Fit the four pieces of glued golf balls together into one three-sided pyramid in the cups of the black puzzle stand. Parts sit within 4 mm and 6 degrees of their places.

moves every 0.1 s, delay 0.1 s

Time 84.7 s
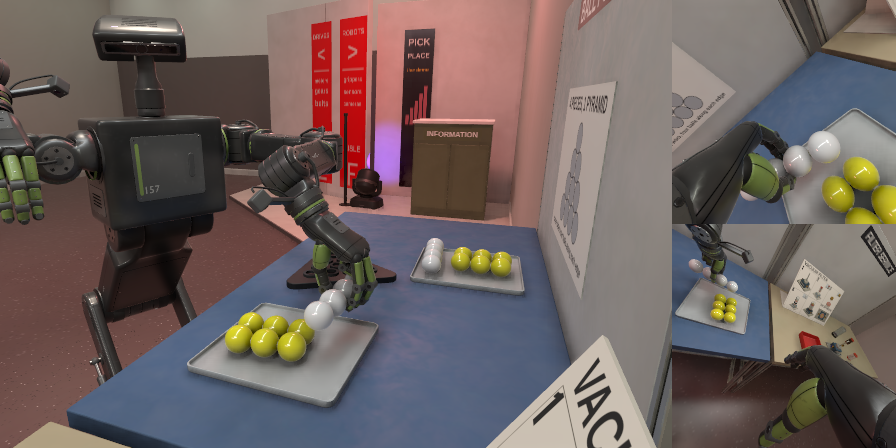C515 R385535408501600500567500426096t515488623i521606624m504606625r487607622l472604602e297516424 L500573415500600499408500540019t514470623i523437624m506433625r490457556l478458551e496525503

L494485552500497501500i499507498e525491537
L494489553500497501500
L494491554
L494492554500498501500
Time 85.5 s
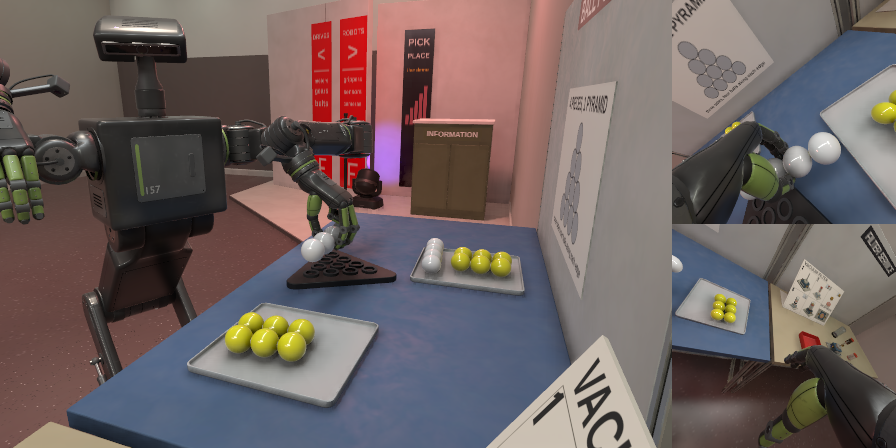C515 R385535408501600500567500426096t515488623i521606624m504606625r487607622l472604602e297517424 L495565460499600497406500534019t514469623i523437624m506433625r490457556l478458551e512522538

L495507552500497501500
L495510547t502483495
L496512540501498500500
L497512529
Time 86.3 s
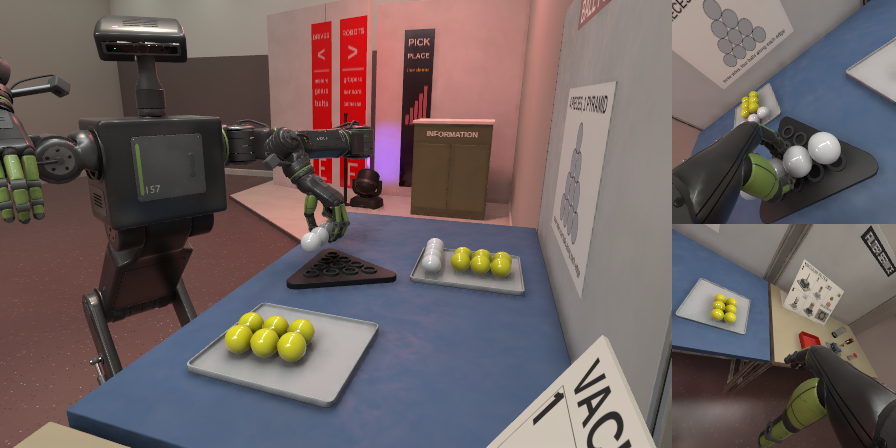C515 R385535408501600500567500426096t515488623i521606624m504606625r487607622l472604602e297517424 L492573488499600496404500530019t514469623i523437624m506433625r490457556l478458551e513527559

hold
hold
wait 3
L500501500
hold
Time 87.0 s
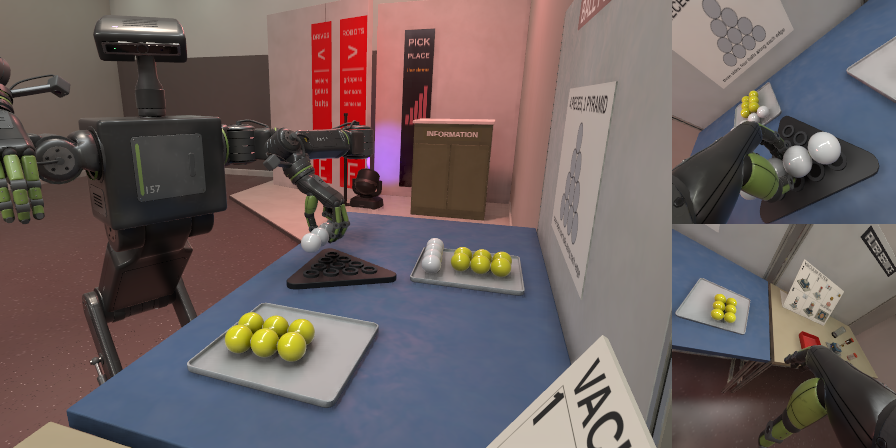C515 R385535408501600500567500426096t515488623i521606624m504606625r487607622l472604602e297517424 L492573488498600496405500530019t514469623i523437624m506433625r490457556l478458551e513527559

hold
hold
L500503501500499500500
L499509501
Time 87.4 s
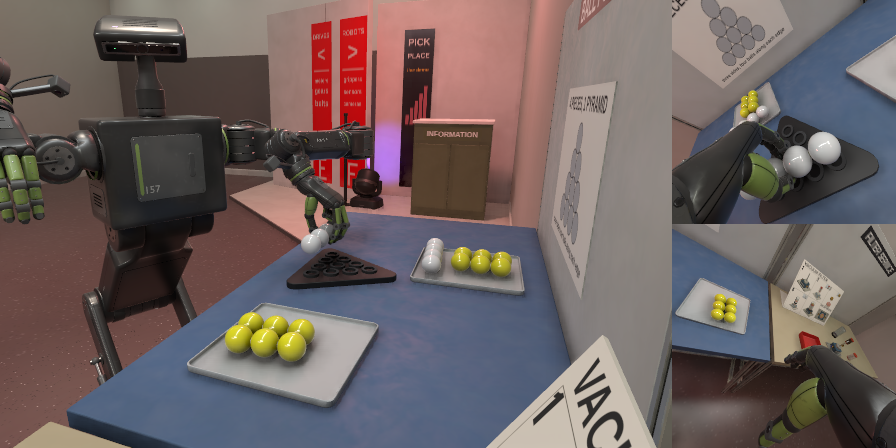C515 R385535408501600500567500426096t515488623i521606624m504606625r487607622l472604602e297517424 L492574488498600497404499529019t514469623i523437624m506433625r490457556l478458551e513527558

L499516500499498500500
L499520500499498500500
L499520501499498500500
L499517501e500507500
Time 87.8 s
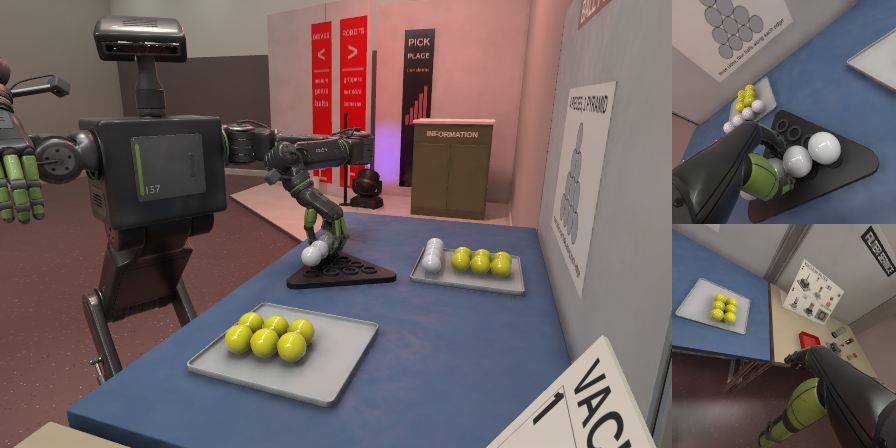C515 R385535408501600500567500426096t515488623i521606624m504606625r487607622l472604602e297517424 L491583488498600495404500526019t514469623i523437624m506433625r490457556l478458551e513532558

L499511501e500504500
L500505501e500500500
L500502501t503482495i499509498m499512496
hold
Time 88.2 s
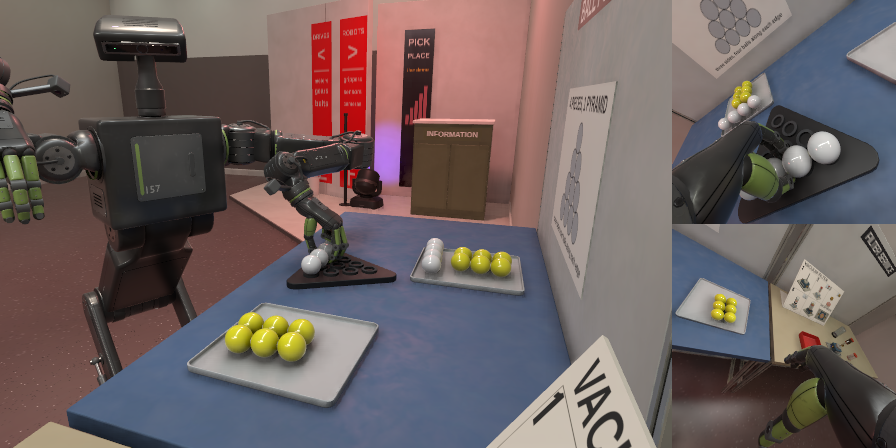C515 R385535408501600500567499426096t515488623i521606624m504606625r487607622l472604602e297517424 L491585488499600495404500526018t514468623i523438624m506434624r490457556l478458551e513533558

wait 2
L500502501t502486496i500506498m500508497
Lt501495499i500502499m500503499
Lt500501500i500499500m500499500
L500501500t500503500i500496500m500496500
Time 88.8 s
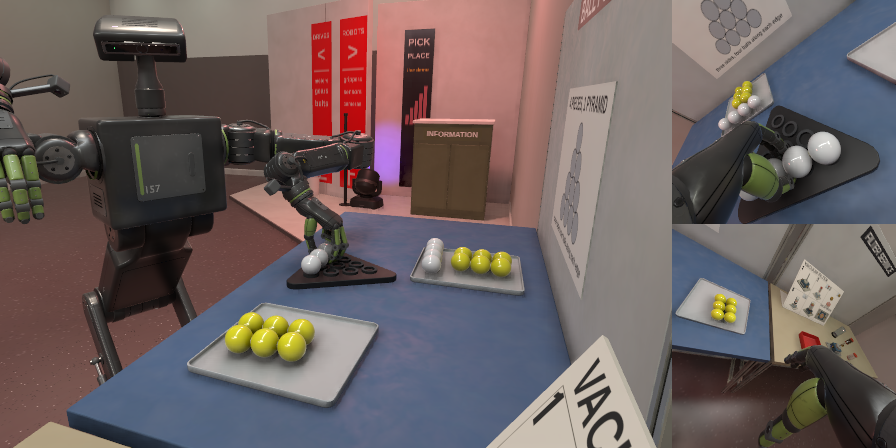C515 R385535408501600500567499426096t515488623i521606624m504606625r487607622l472604602e297517424 L491585488499600495404500526019t514470624i523438624m506434624r490457556l478458551e513533558

L500497501t500505500i500494501m500494501
L501491501t501513500i500484501m500485501r500502504l501502502
L505482501t501514500i501482501m500486501r500501503l500501502
L510475502t501508500i501490500m500495500r500502507l501502506
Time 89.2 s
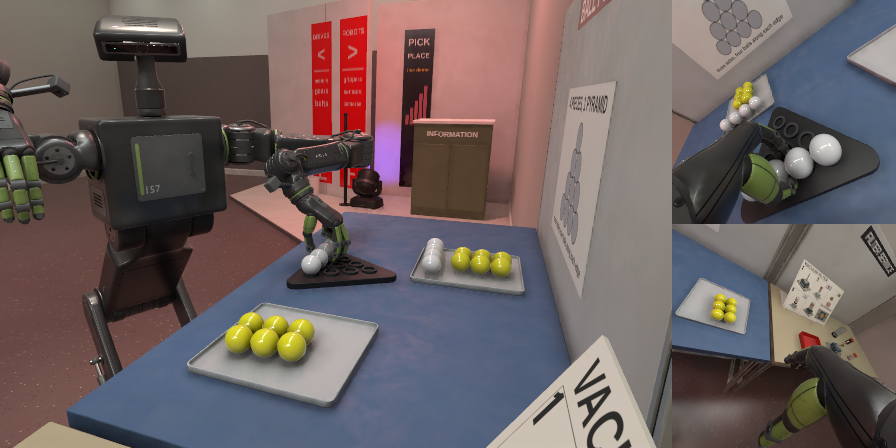C515 R385535408501600500567500426096t515488623i521606624m504606625r487607622l472604602e297517424 L492582488498600495404500526044t515482624i523424625m506421625r490458559l478459553e513531558

L520470502500501500500i500499500r500500504l500501504
L530470502t500499500i500502500m500503500r500500504
L542475502501502500500r500500502l500500502
L549481501501502499500r500500502
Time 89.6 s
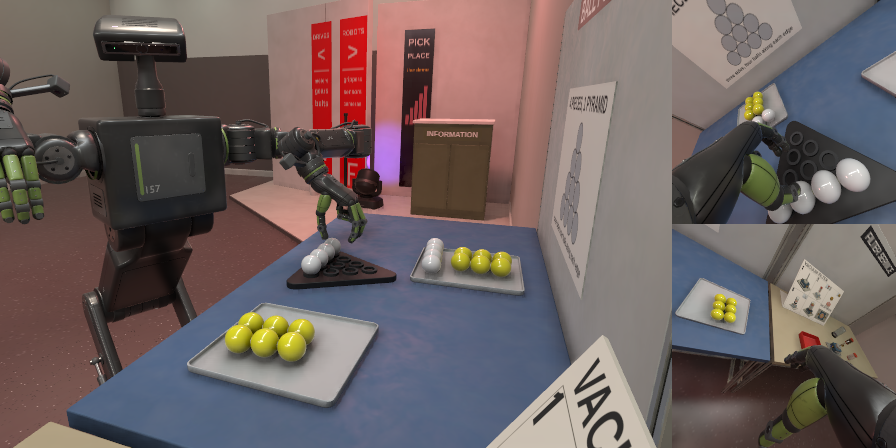C515 R385535408501600500567499426096t515488623i521606624m504606625r487607622l472604602e297517424 L507569488499600497404500528046t515484624i524422625m506422625r490459564l478461557e512526567

L553487501500502499500r500500502
L554491501500502499500l501500502
L556494501500502499500r500501501e497497510
L556496500500502499500r500501501
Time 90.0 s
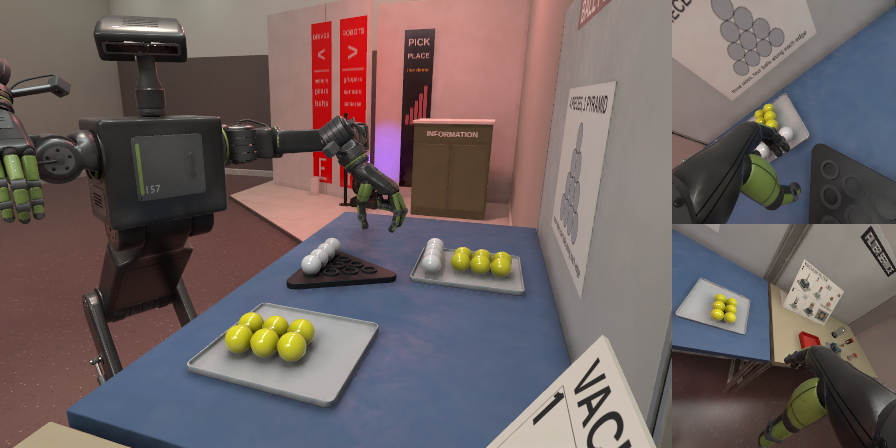C515 R385535408501600500567499426096t515488623i521606624m504606625r487607622l472604602e297517424 L528566488499600497405500531046t515484624i524422625m506423625r490459566l479461559e511525573

L556498500500502498500
L555500500500503498500
L555502499
L555505499500502498500
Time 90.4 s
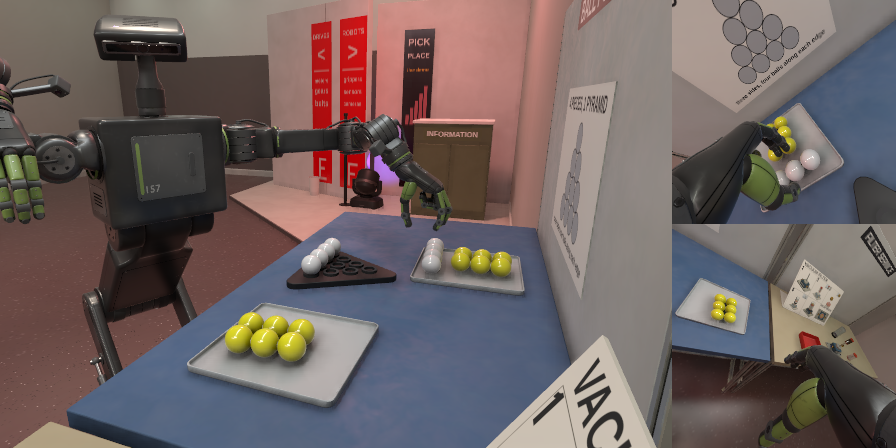C515 R385535408501600500567499426096t515488623i521606624m504606625r487607622l472604602e297517424 L553566488500600498406501534046t515484624i524422625m506423625r490460566l479461560e511526571

L553509499501502498500
L550512499501502498500
L543515499e504503481
L534516499500501499500e502504482
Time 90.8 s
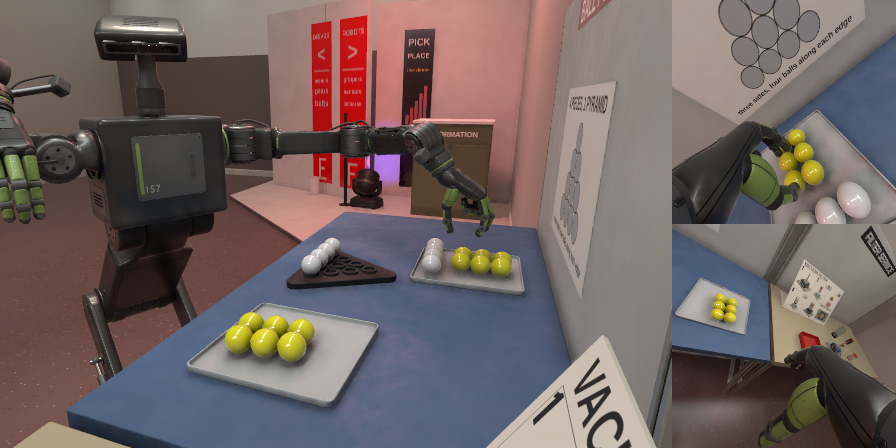C515 R385535408501600500567500426096t515488623i521606624m504606625r487607622l472604602e297517424 L576572488501600499407501537046t515484624i524422625m506423625r490460566l479461560e513527563

L522513499500501498500e502504486
L512511500
L505505500
hold
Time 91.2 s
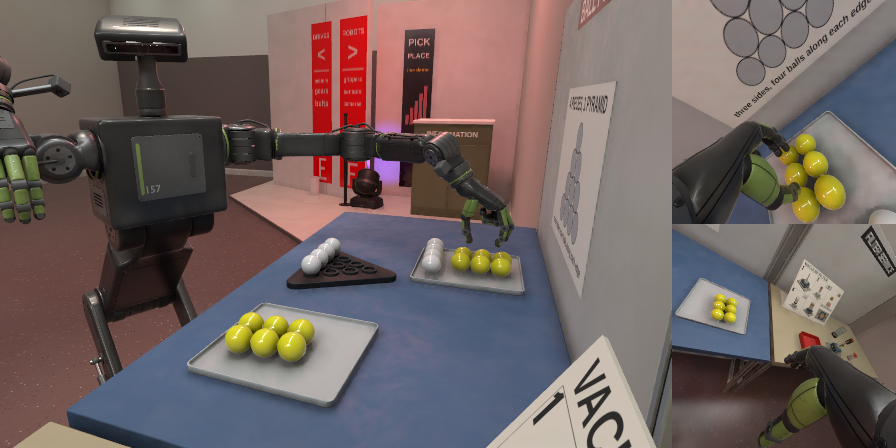C515 R385535408500600500567500426096t515488623i521606624m504606625r487607622l472604602e297517424 L582576487502600499408502538046t515484624i524422625m506423625r490460566l479461560e513529559

hold
hold
hold
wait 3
L498499501
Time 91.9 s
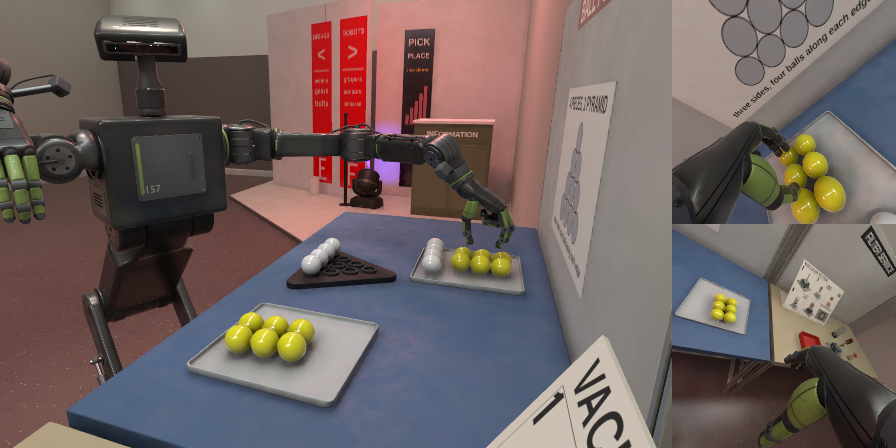C515 R385535408500600500567500426096t515488623i521606624m504606625r487607622l472604602e297517424 L582576487502600499408502538046t515484624i524422625m506423625r490460566l479461560e513529559

hold
L499498501
hold
L499498500
hold
Lt500506501i500492500m500497501r500500501
Lt499523500i500474496m500483499r499498514l500501504
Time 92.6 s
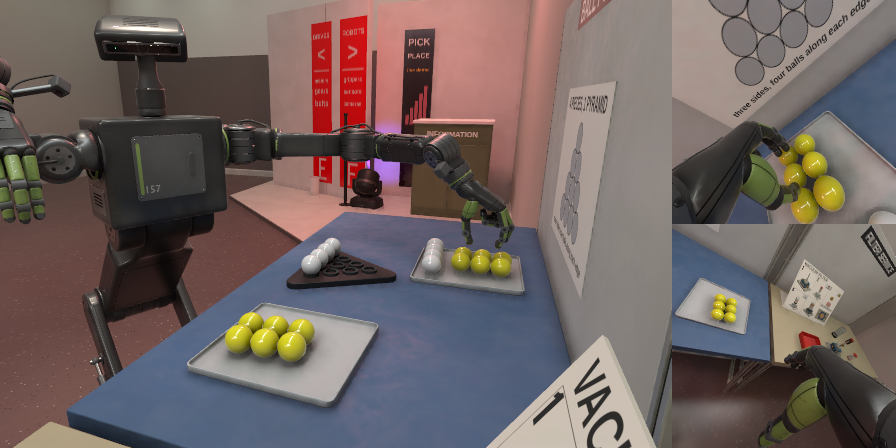C515 R385535408500600500567500426096t515488623i521606624m504606625r487607622l472604602e297517424 L581576487502600499408502538049t515485624i524421625m506422625r490460566l479461560e513529559

Lt499538493i498460489m499467494r497476541l499494528
Lt500540486i497463486m498460488r496434544l494462545
Lt499529484m498467486r498420523l491421523
Lt500516488i499487491r501440499l491426497
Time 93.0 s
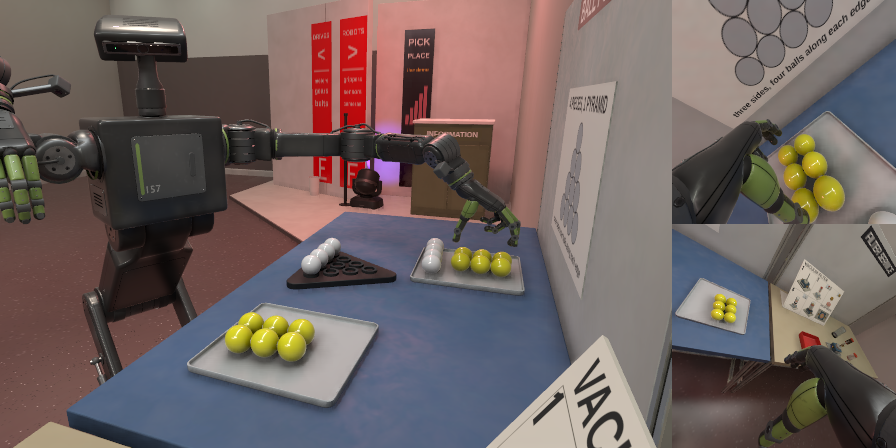C515 R385535408500600500567500426096t515488623i521606624m504606625r487607622l472604602e297517424 L581576487502600499408502538096t514526616i521379614m505384617r486417615l476440602e513529559

Lt501506494m499490494r501470490l496457481
Lt501502497m500496497r500487493l500487489
L499499501t501499500i500501501m499500500r500496498l501496495
L499502500500501500500m500501501l500498498
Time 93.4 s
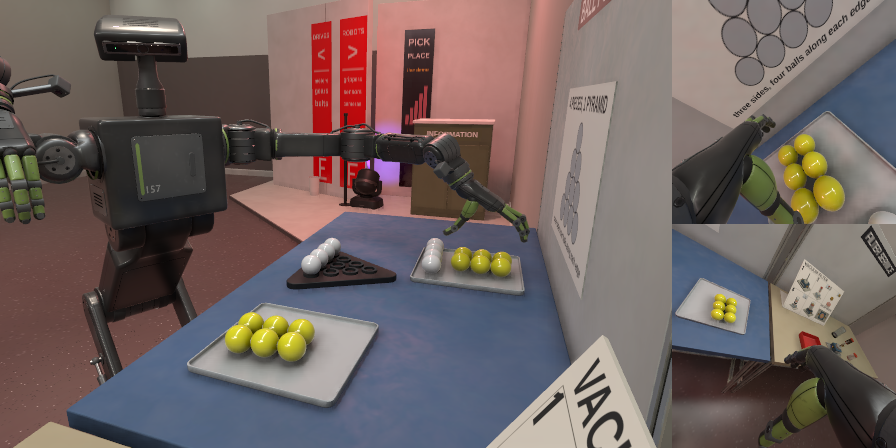C515 R385535408500600500567500426096t515488623i521606624m504606625r487607622l472604602e297517424 L581576487502600499408502538096t515536607i521371607m504370609r487370606l470378587e513529559

L499506499t500498502i500501501r500502502l500499500
L498511497500501501500t500496503i500502501m500502501
L498516497t500498502i500502502m500502502r500502501l500501501
L499519498t500497502i500502501m500502501
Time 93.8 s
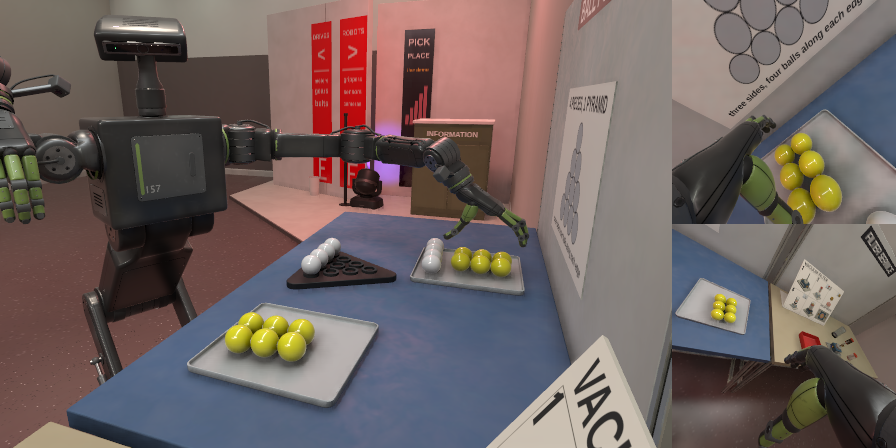C515 R385535408500600500567500426096t515488623i521606624m504606625r487607622l472604602e297517424 L581580486501600499408501539096t515533609i521373609m504372610r487372607l470378586e513531558

L499518500t500492505i500504503m500503501
L499513500t500501500i500500501m500501500
L499508500t500500501i500503504m500505505r500505504l501503503
L499504500t500495505i500511509m500510509r500511509l502508508
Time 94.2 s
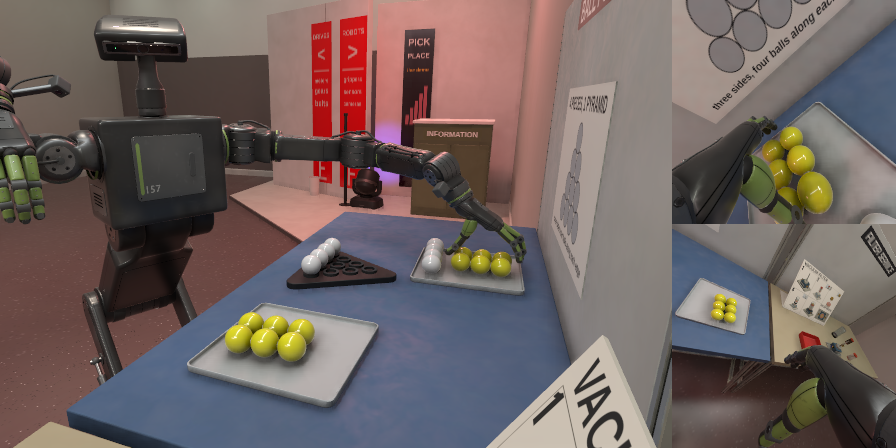C515 R385535408500600500567500426096t515488623i521606624m504606625r487607622l472604602e297517424 L581587486501600500408501539096t515530612i521375612m504375612r487374608l470378587e513533557

L499502501t500490507i500514510m500511509r500511509
Lt500491505i500516509m500513508r500512508l501508507
L500500501t500494503i500516506m500513506r500513506l500510508
Lt500505498i500504502m500501500r500509504l500510508
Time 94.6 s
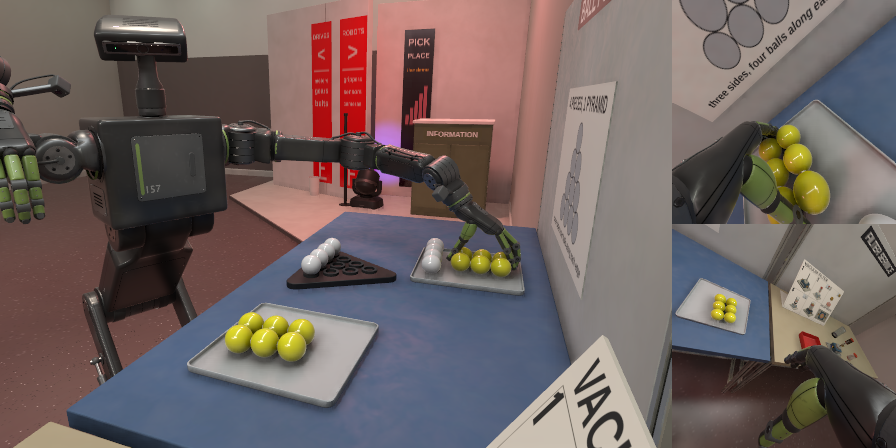C515 R385535408501600500567500426096t515488623i521606624m504606625r487607622l472604602e297517424 L581588486501600499408501539096t515522618i521391623m504388623r488387619l472388596e513534557

L499501501t500497500i500504501m500500498r500501500
Lt500482506i500509503m500502499r501500500
Lt501471508i500515503m500508501r500501500
Lt501475507
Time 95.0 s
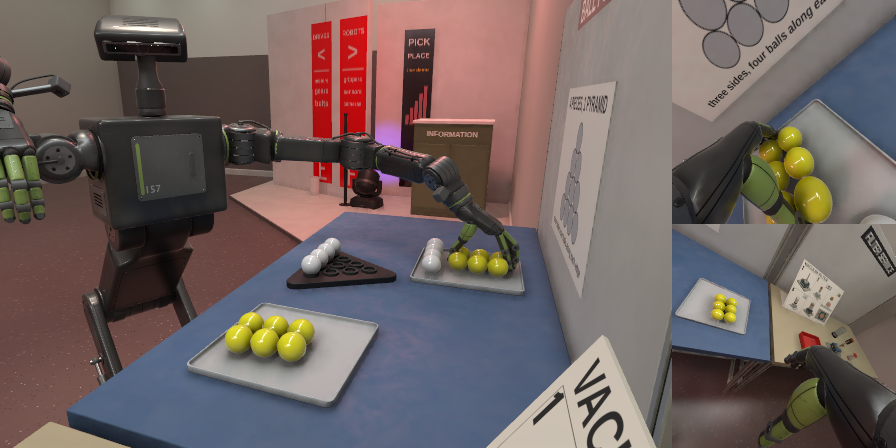C515 R385535408500600500567500426096t515488623i521606624m504606625r487607622l472604602e297517424 L581589486501600499408501539096t515519619i520396625m504390622r488390620l472397603e513534557

Lt501470506i501519503m499517504r500504501l500505502
Lt499468504m499518504
L500497499
L500492499500501499500t499469504
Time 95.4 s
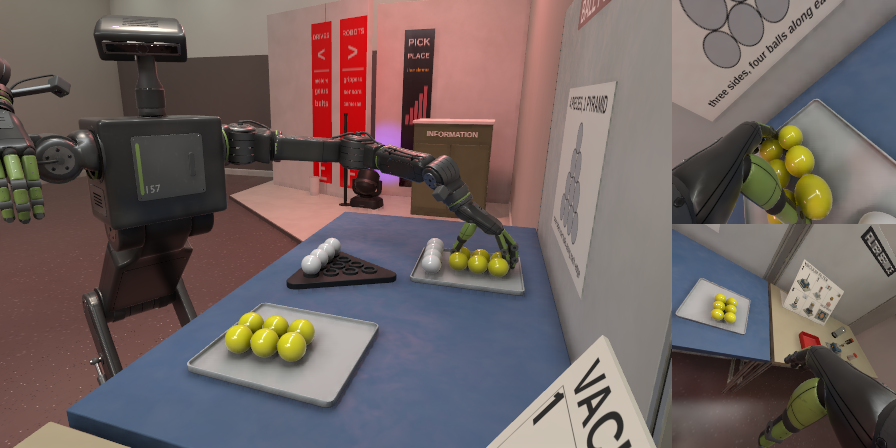C515 R385535408501600500567500426096t515488623i521606624m504606625r487607622l472604602e297517424 L581588486500600500408500539096t517515621i520399625m505389623r487390620l473405607e513534557

L499482500499503500500
R499499501 L497471501498504502500t497472503m499520503r501506502
L494462501497507505500
L491458501497510507500e501484503
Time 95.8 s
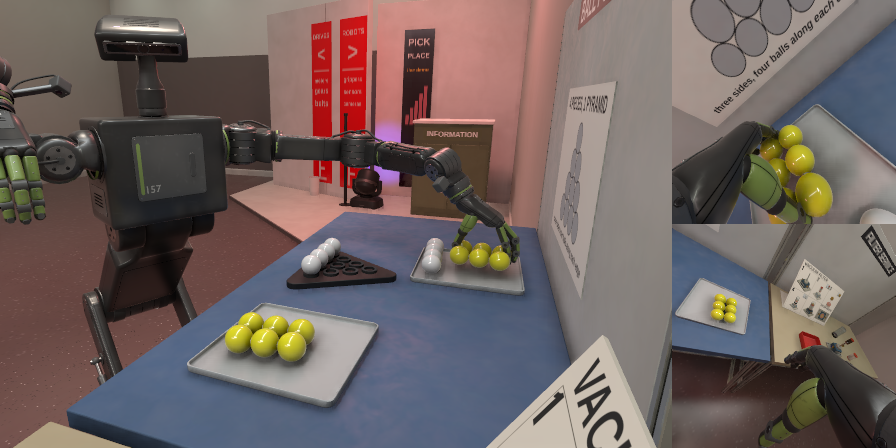C515 R385535408500600500567500426096t515488623i521606624m504606625r487607622l472604602e297517424 L579578486497600498411498546096t518515622i520398625m504388623r487389619l473406607e513530559

L486459500496513509500t495472503i501519503r501507502e500484501
L481462499496514510500
L476466499495515510500
L472470499495515511500
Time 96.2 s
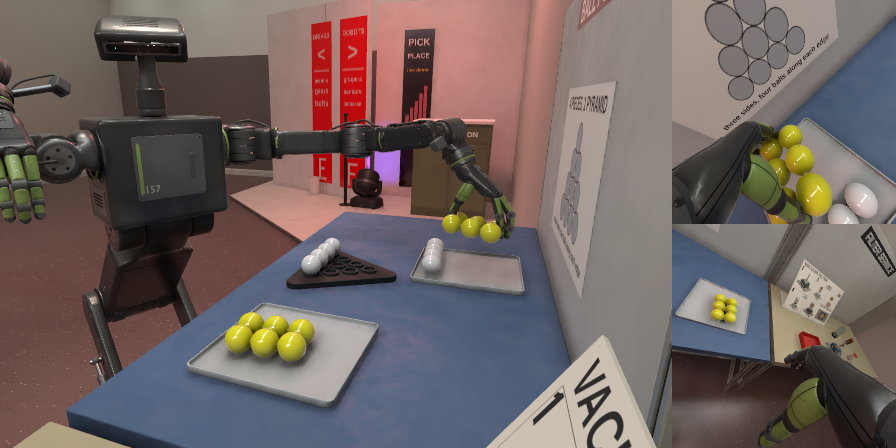C515 R385535408500600500567500426096t515488623i521606624m504606625r487607622l472604602e297517424 L573564485484598494421490561096t517515622i520398625m504388623r487389619l473406607e513525560

L469474500496515511500t494473503m499522503
L466477499496515511500
L463482499495515511500
L462485499495515511500
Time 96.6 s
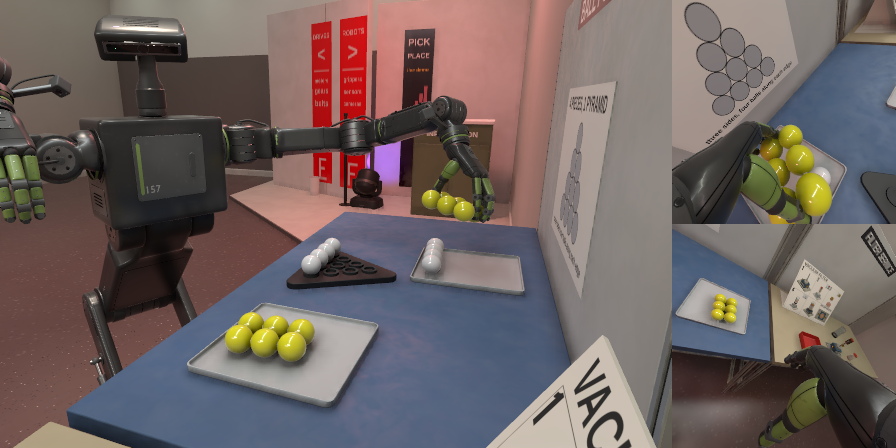C515 R385535408500600500567500426096t515488623i521606624m504606625r487607622l472604602e297517424 L559554485467594494439484578096t516515622i520398625m504388624r487389619l473406607e513524562

L461489499496514511500
L460493498496514511500e499501506
L460497498496515511500t495474503r502509502
L460499498496515511500
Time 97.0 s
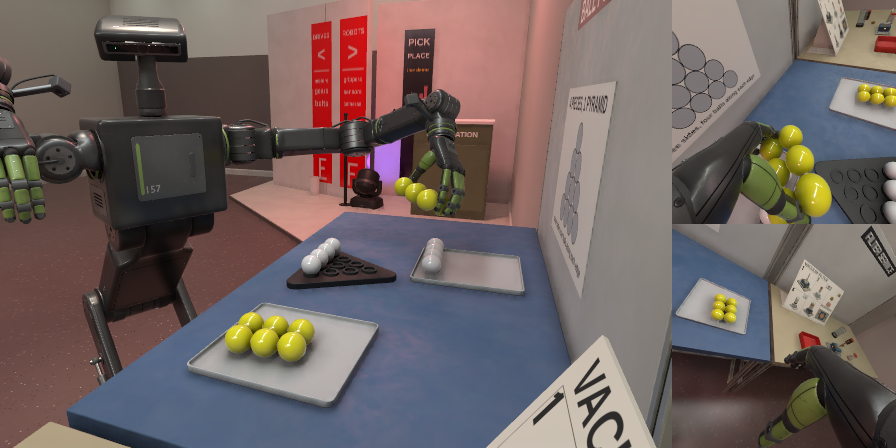C515 R385535408500600500567500426096t515488623i521606624m504606625r487607622l472604602e297516424 L541550484451587497461481590096t515515622i520398625m505388624r487389619l473405607e513525565

L459503498496515511500
L460506499495514511500
L461510499496514511500
L463514499496515511500
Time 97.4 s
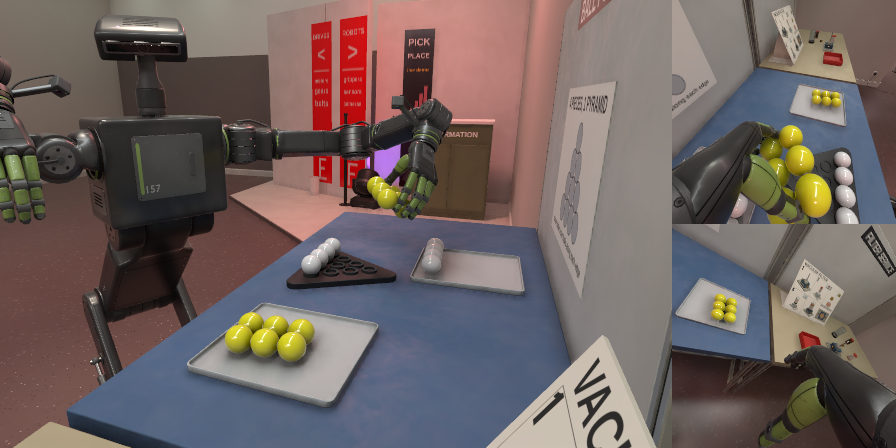C515 R385535408500600500567500426096t515488623i521606624m504606625r487607622l472604602e297517424 L524552484438578504485483597096t515515622i520398625m505388624r487389619l473405607e512530566

L464518499496515511500
L467522499496514511500
L470527499495514511500t496475503i501518503
L474530500496514510500e499516492
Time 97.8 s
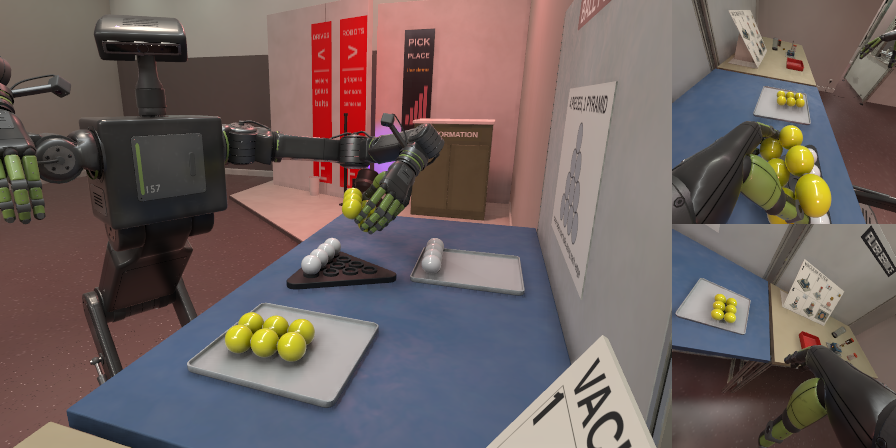C515 R385535408500600500567500426096t515488623i521606624m504606625r487607622l472604602e297517424 L508560483428568514509489599096t515515622i520398625m505388624r487389619l473405607e512538565

L479530501496513509500
L485527501497511508500
L490521501498507505500
L494513501499504503500
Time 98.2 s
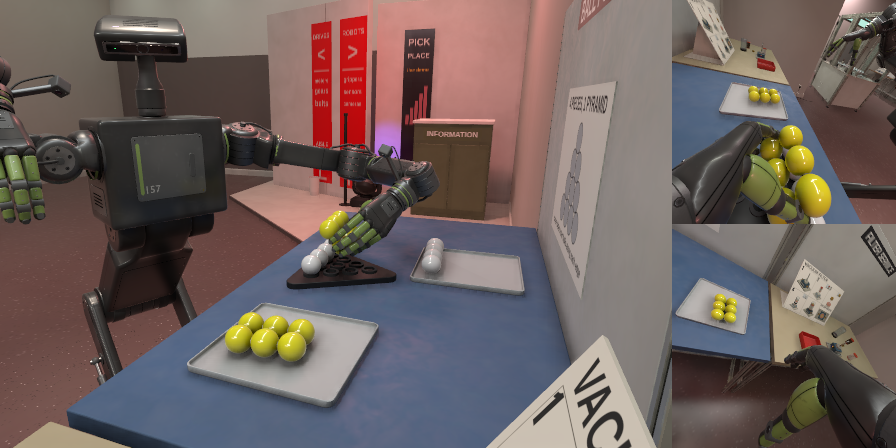C515 R385535408500600500567500426096t515488623i521606624m504606625r487607622l472604602e297517424 L500574484423559525529497596096t515515622i520398625m505388624r487389619l473405607e511544560

L497505501499502502500t497476503m498523503
hold
hold
L500499501
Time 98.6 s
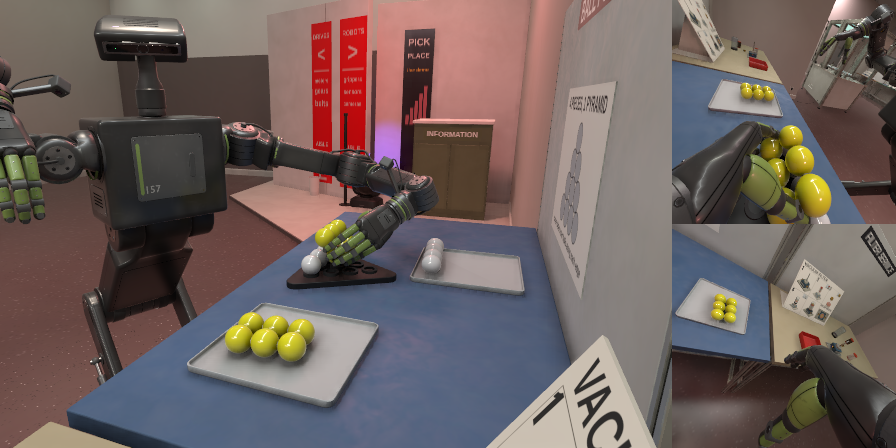C515 R385535408500600500567500426096t515488623i521606624m504606625r487607622l472604602e297517424 L499575484422557526531498595096t515515622i520398625m504388624r487389619l473404607e511546559

hold
Lt497477503r502510503
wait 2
L498502501501501501500
L496506502503502502500
L494509503504502503500
L494510503503501503500r503511503
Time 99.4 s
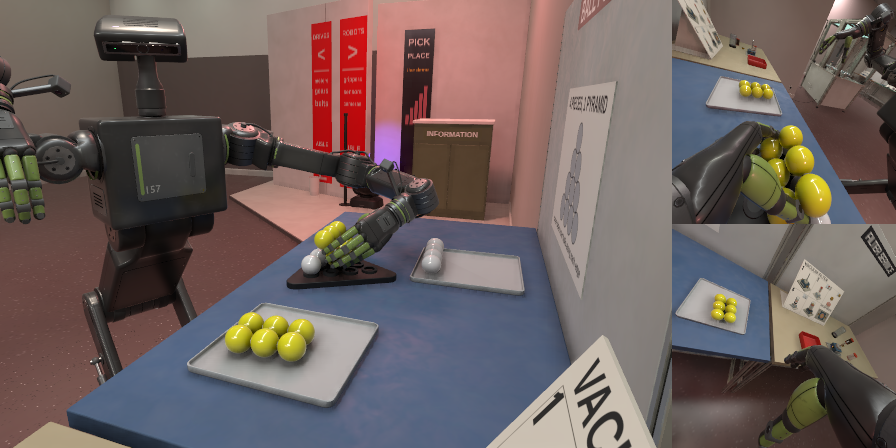C515 R385535408500600500567500426096t515488623i521606624m504606625r487607622l472604602e297517424 L498578485421554530533496594096t515515622i520398625m504388624r487389619l473404607e511547558

L495507502
L497504502
hold
hold
